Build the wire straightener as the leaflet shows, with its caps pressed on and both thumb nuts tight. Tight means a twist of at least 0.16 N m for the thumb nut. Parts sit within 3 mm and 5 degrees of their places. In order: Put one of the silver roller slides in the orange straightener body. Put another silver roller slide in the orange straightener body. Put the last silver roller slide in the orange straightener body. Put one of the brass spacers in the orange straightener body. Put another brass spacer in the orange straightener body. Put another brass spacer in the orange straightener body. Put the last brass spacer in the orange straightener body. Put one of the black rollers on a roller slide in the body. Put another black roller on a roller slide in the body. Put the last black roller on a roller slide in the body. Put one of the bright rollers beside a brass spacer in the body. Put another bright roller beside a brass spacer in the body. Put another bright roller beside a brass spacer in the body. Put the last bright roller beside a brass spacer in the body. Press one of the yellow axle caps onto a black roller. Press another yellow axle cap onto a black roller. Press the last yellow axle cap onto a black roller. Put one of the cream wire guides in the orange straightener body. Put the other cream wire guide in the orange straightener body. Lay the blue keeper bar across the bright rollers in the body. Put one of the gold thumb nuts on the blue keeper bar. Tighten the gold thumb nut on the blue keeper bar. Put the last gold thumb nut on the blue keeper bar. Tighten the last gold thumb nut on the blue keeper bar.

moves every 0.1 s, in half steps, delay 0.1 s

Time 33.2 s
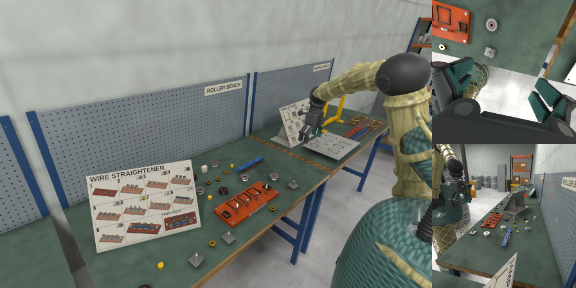C528 R624632520500600500578500563112e624529409

hold
R500496500
R500490500e500490500
R499480498e500480500
R499472498e500470500
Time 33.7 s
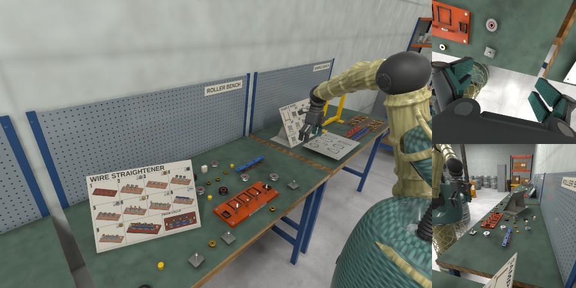C528 R624630520500600500578500563112e625528409

R499464498e500464500
R500454500e502460499
R500448500e502458496
R502454499e501458497
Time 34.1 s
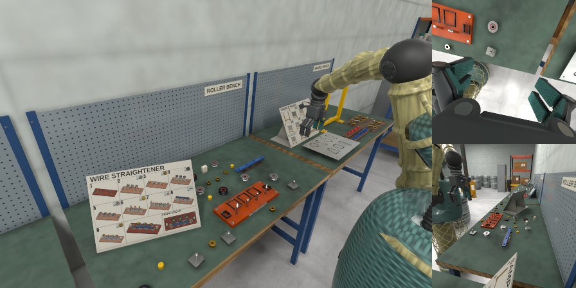C528 R623621520500600500578500563112e625520409

R499456498e500458500
R499458498e500458500
R500458500e500458500
R500458500e500460500
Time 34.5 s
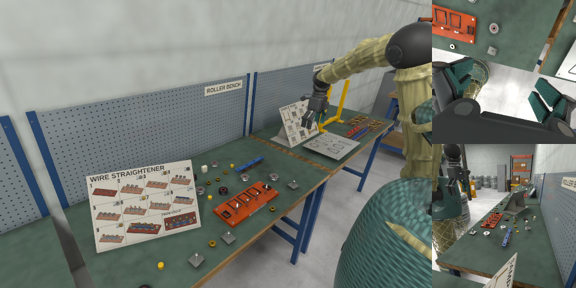C528 R624612520500600500578500563112e625511408

R500460500e500460500
R500460500e500460500
R500460500e500460500
R499462498e500460500
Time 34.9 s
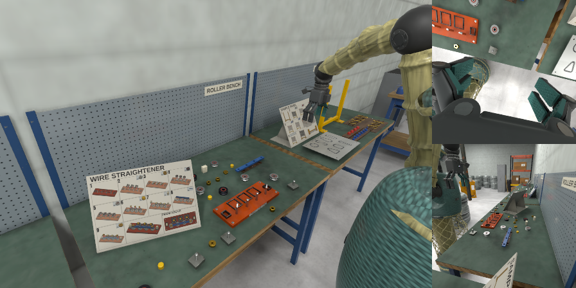C528 R624602520500600500578500563112e625502408

R499460498e500460500
R500460500e500460500
R500462500e498460501
R500462500e498460501
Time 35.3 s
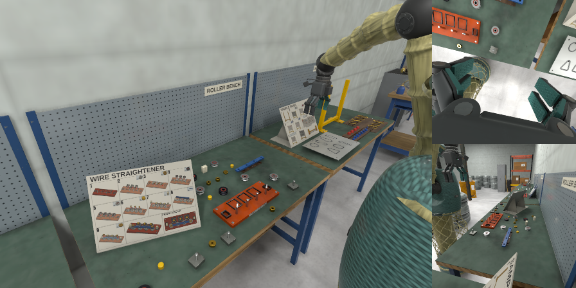C528 R624594520500600500578500563112e625493408

R499458498e500458500
R499454498e502458499
R500456500e500458500
R500460500e500458500
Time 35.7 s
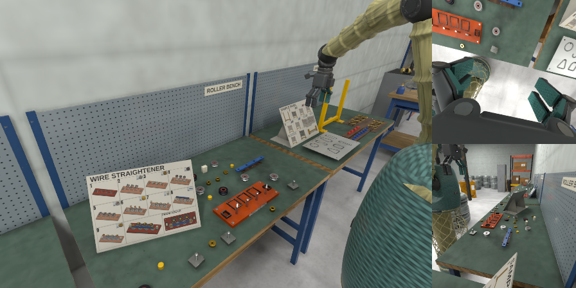C528 R623586520500600500578500563112e625484408

R500462500e500458500
R499460498e500460500
R499460498e500460500
R499460498e500460500
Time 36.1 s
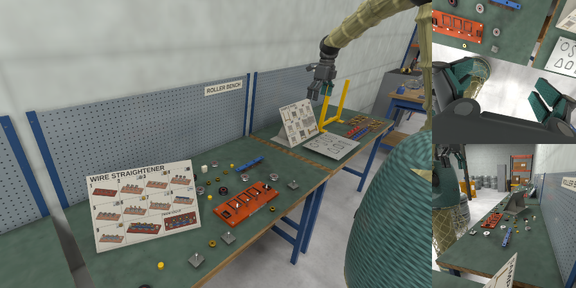C528 R623577520500600499578500563112e625475408

R500466500e499460503
R500476500e498466504
R500488500e497480502
hold
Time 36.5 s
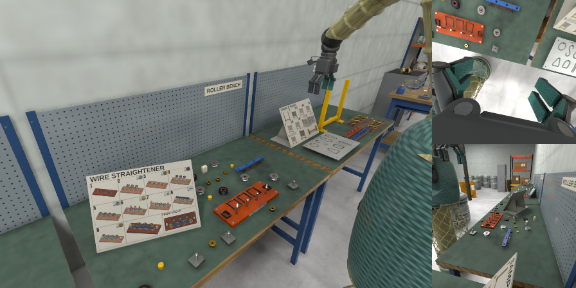C528 R623570520500600500578500563112e625467409

hold
hold
hold
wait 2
Re524492503
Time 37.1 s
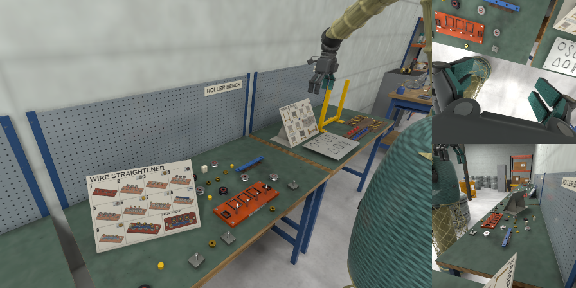C528 R624570520500600500578500563112e624466409

Re538488506
hold
R502498499
hold
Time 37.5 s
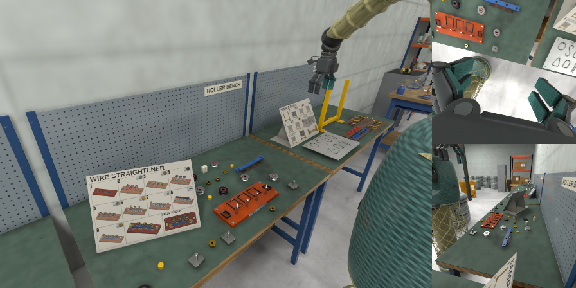C528 R624569520500600500578500563112e629465410

hold
hold
hold
B500500502
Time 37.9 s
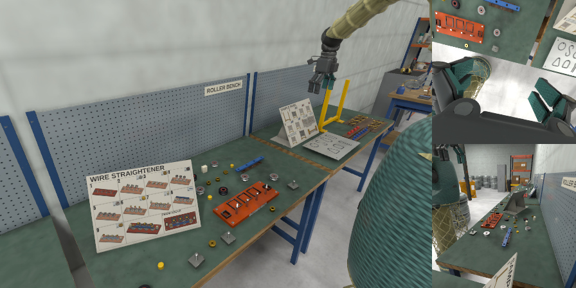C528 R624569520500600500578500563112e629465410

B502500511
B505500527
R493500500 B507500542
B509500555
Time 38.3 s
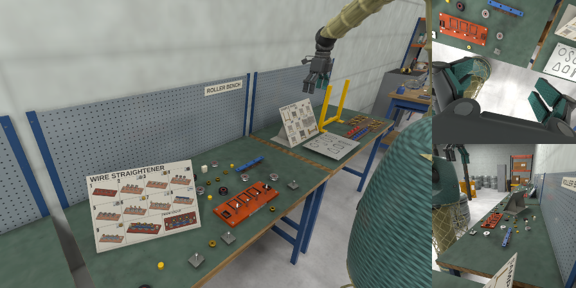C528 R613569520500600500574500567112e626464410

R494500499 B511501563
B512501568
B511501567
B510501562
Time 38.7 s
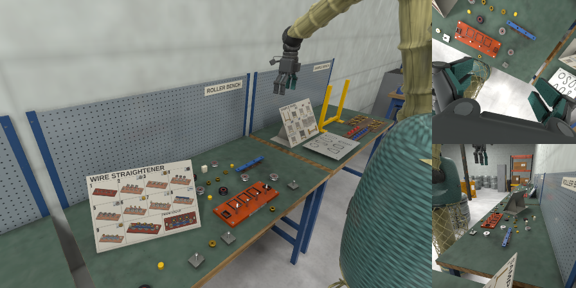C528 R575569514500600500560500580112e610465409

B509501553
B508500541
B505500525
hold
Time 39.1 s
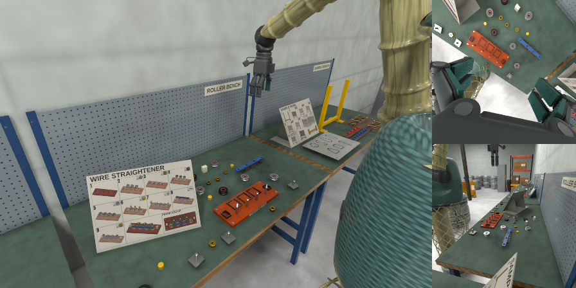C528 R548569505501600500547500588112e597465406

R508498502
hold
hold
hold
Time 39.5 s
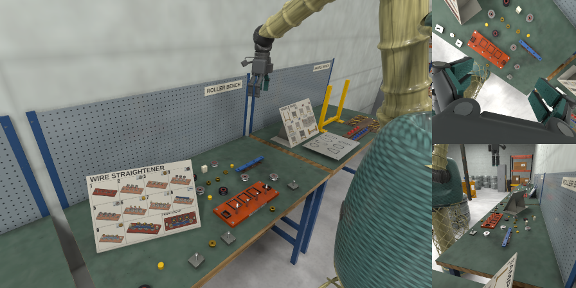C528 R548569505500600500547500588112e596464406

hold
hold
hold
R499502498
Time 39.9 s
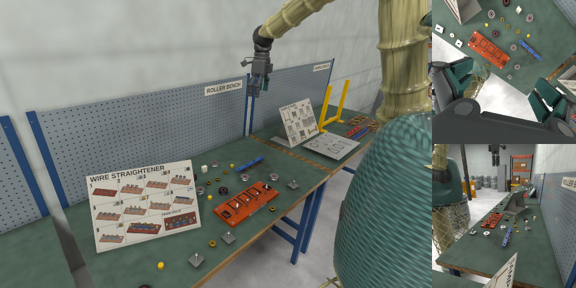C528 R548569505500600500547500588112e596465406

R492510496501498497500
R484520491501494494500e488504508
R475532485500490490500e485506513
R466546479501486487500e477510516
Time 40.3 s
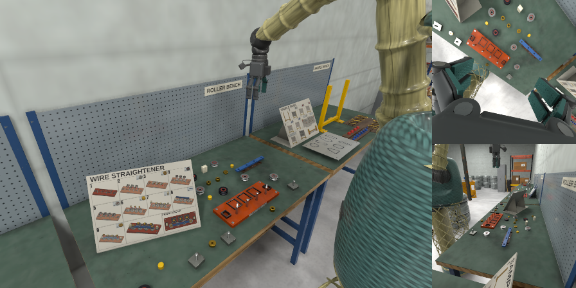C528 R546572504503600500544498590112e595465406

R458558473503482486500e471514518
R449568465503478483500e466516521
R443578456503476483500e461520524
R436586449503472483500e456524525
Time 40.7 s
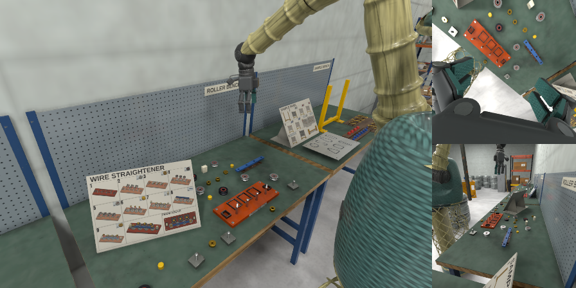C528 R536586497515599503530492595112e589468410

R432592440501468484500e453526527
R430598429503464486500e453528530
R427602419502462489500e453530530
R427602407500460493500e451534531
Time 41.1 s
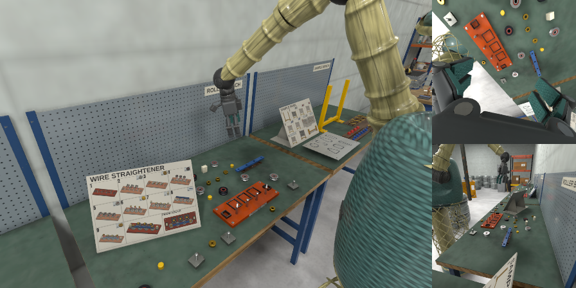C528 R521607483526596511503488599112e578474416

R426600396498458497500e454536532
R426596386496458501500e455538533
R430590376494458502500e457538532
R436582367492460506500e458540534
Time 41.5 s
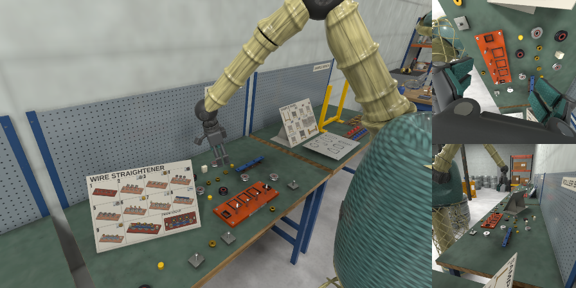C528 R505629460525595517472490595112e567482422

R439574362488462508500e461538532
R446564360485464510500e464538529
R454552362483468511500e469536529
R463540368485470513500e473534528
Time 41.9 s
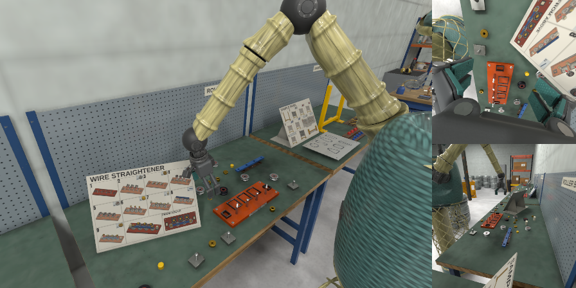C528 R492645430515598515446495584112e557491427

R468530376485474513500e476530526
R475522389483478511500e478528525
R478514404485482510500e483524521
R483508422487486509500e488520518
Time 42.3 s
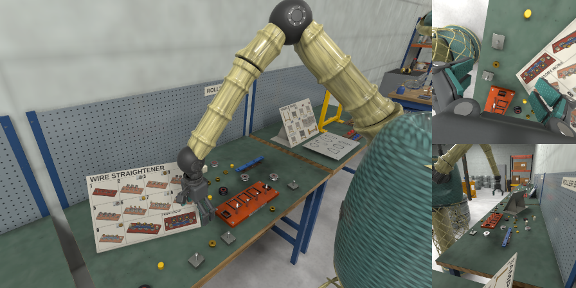C528 R485651403505600506431499572112e551498431

R489504442490490507500e491516516
R495500460492494506500e493510512
R496500481e498504508
R499500496
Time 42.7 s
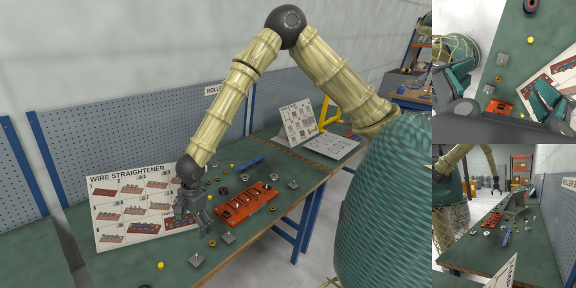C528 R483651392500600500426500567112e548502433

R500500500
hold
hold
R500526500500498500460
R500556500500498500460
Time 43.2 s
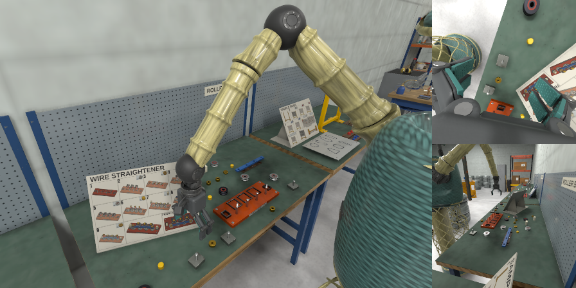C528 R483651391500600500426500568112e548502434

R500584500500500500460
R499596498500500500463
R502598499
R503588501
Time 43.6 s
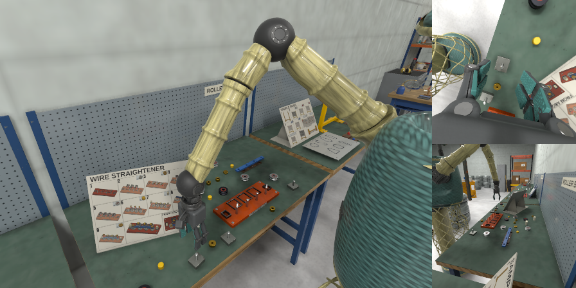C528 R483668391501600500426501567063e540512430

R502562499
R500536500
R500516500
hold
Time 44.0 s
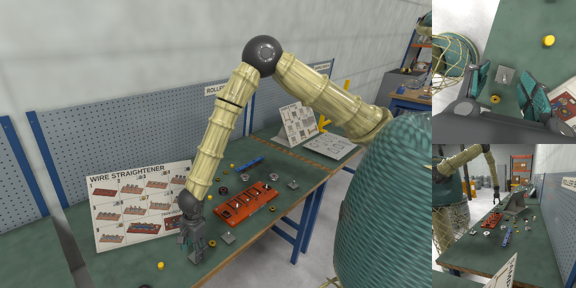C528 R483682391501600500426501567063e533521426

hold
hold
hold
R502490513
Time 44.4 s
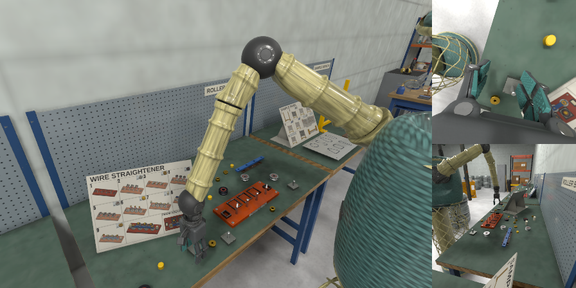C528 R483683391500600500426500567063e533521425

R505484528e512488528
R504486538e513490537
R503496539e508496533
R501504526e504502519
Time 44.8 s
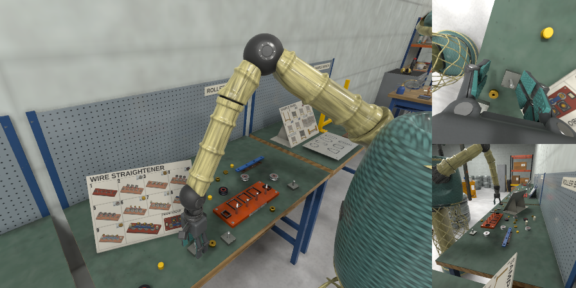C528 R484681397500600500426500567063e535520430

R501512509e498506504
Re496506498
hold
R500500500
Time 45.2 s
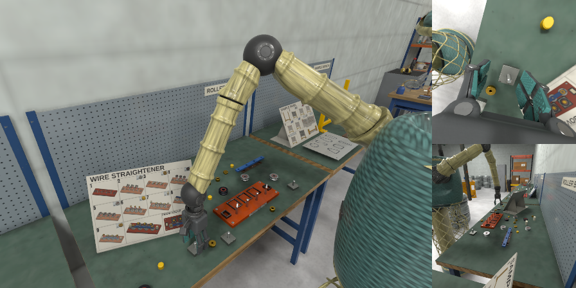C528 R484682400500600500426500567063e535521433

hold
hold
hold
hold
R499490516
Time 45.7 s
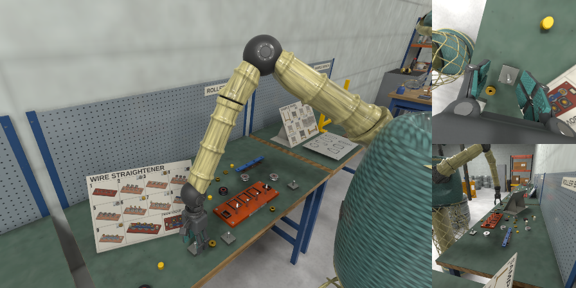C528 R484682400500600500426500567063e534521433

R494482531
R496494527
R497512514
R498514504
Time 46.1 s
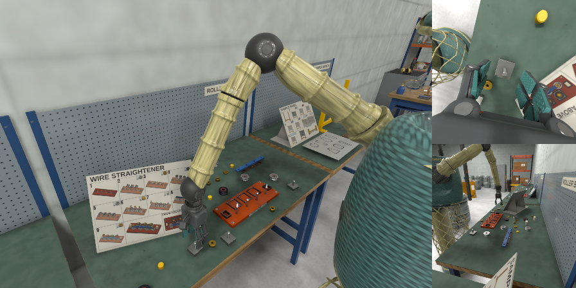C528 R483680405500600500426500567063e536520437

hold
hold
hold
hold
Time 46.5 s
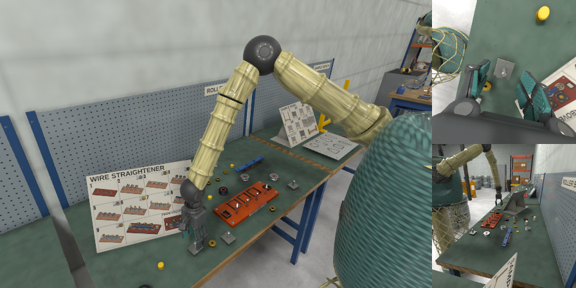C528 R483682405500600500426500567063e535521437

hold
hold
hold
R502518499
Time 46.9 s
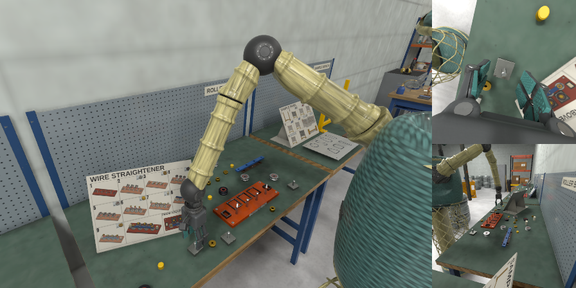C528 R483682405500600500426500567063e535521437

R500536500
R499546498
R499544498
R502534499
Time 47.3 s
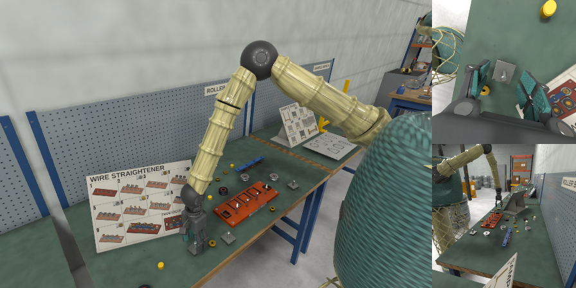C528 R483689405500600500426501567063e532526435

R502522499
R502510499
R500502500
hold
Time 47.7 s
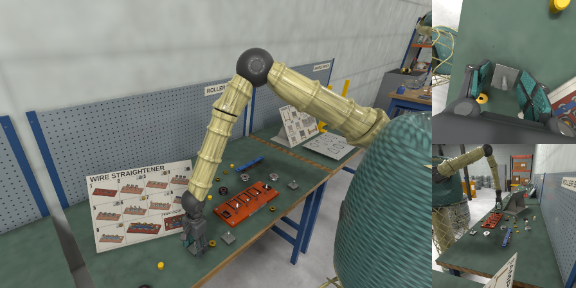C528 R483694405500600500426500567063e530530434

R500498500500500500471
hold
hold
hold
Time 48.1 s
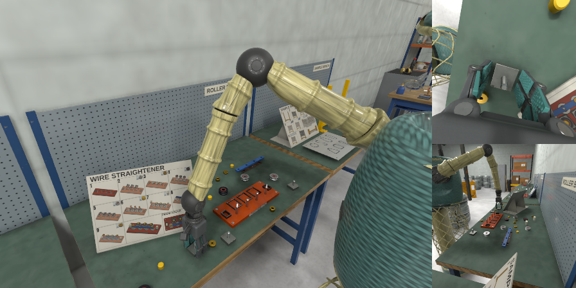C528 R483694405500600500426500567047e530530434

hold
hold
R502478503500502500500
R506452508500508500500
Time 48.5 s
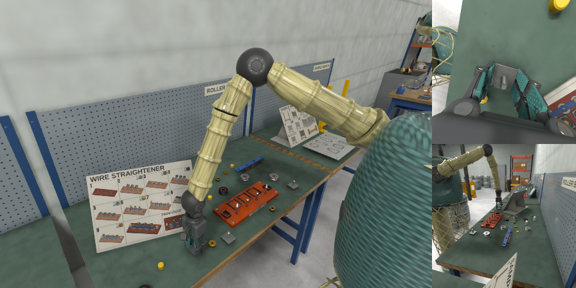C528 R483694405500600500426500567043e530530434

R516432523500526500500e536440514
R530426540500546500500e545430516
R542436558500554500500e550432519
R550452570500556500500e545444520
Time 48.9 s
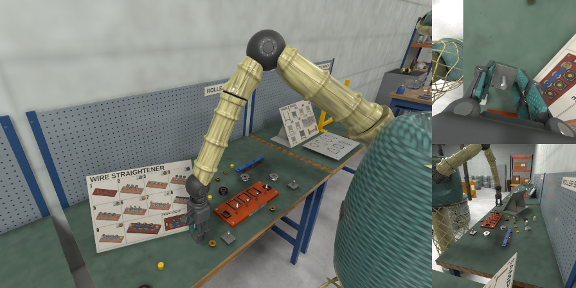C528 R486681410500600500440500580043e537517436

R553470578500556500500
R555480581499556498500
R558490581499556498500
R557494583502556499500
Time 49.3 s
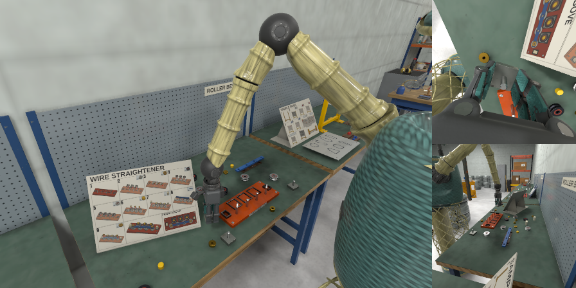C528 R498674426499600499479500598043e546507441

R558496581502556499500
R557494580502556499500
R558496581502556499500
R558498584500556500500
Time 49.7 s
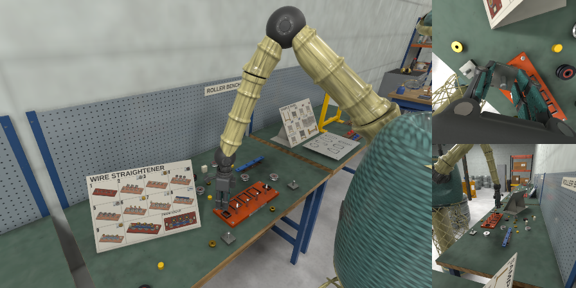C528 R512673447500600500527500596043e552502446

R557504583500556500500
R555514576502556499500
R545532562502548499500
R531546545502538499500
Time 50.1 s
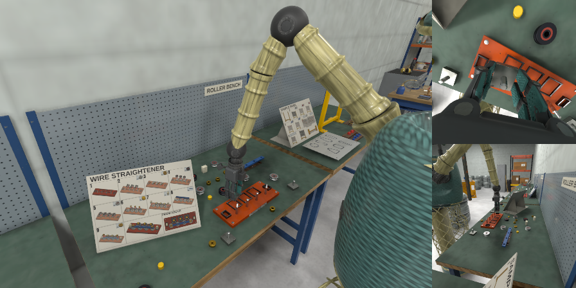C528 R524675464500600500565500576043e557501455

R517542525502522499500
R505528511
R503514501500502500500
hold
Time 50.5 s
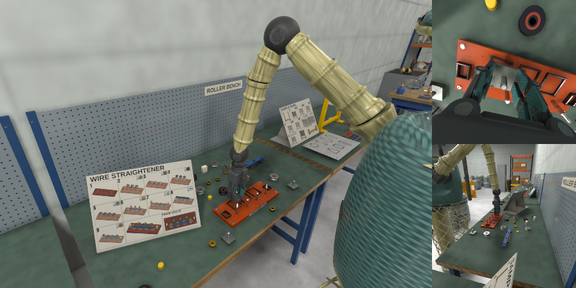C528 R528683469500600500575500567043e554508459

hold
hold
R499498498
hold
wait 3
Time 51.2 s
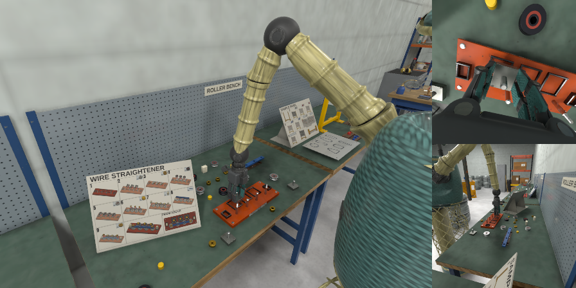C528 R528683469500600500575500566043e554509459

R493514493
R487528487500498500500
R490530490
R495522496
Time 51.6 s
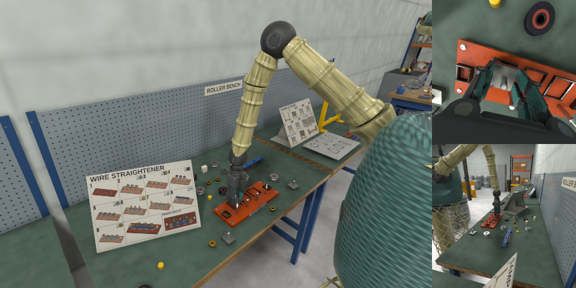C528 R526687467500600500574500567043e551512459

R502516499
R501512502
hold
hold
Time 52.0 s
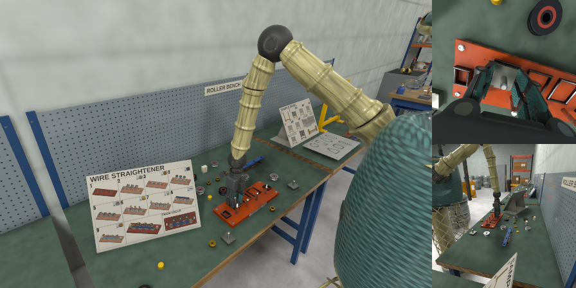C528 R526690467500600500575500567043e549514459

R501508502500500500510
R501508502500500500507
hold
R500502500
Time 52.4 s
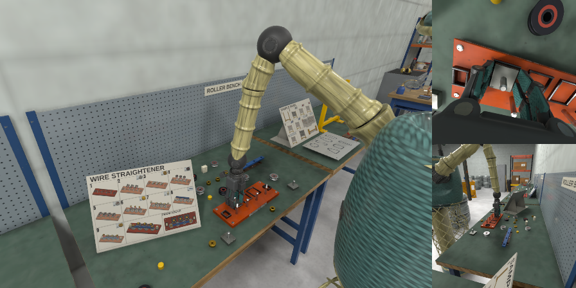C528 R526690467500600499575500567050e549515460

hold
hold
R499476496
R497450488
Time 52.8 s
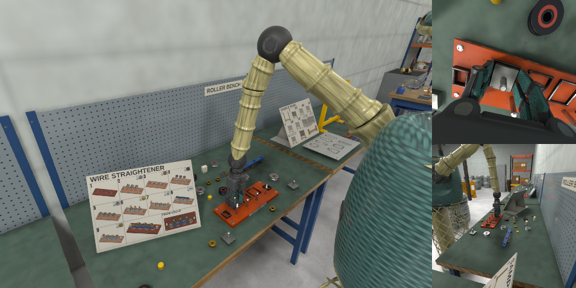C528 R526690467500600499575500567050e549515460

R491430465
R487428441501502502513
R480448417
R475474403
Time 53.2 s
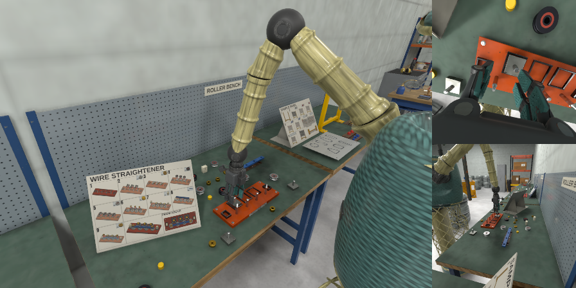C528 R523676458499600500575501566058e554503451

R473494397499502498500
R473506397
R475512396
R476514398
